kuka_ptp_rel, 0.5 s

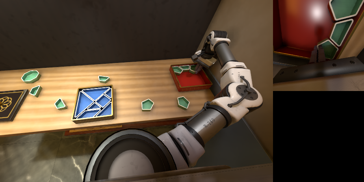R joints 71 91 -90 57 -89 90 -133, 732 -451 33, 1 0 -100, 88 48 1, 2. Torso joints 606. Base. Head -6 54. Camera 243 -7 548, 59 -6 -81, -10 -99 0

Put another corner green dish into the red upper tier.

GRIP(17.4)
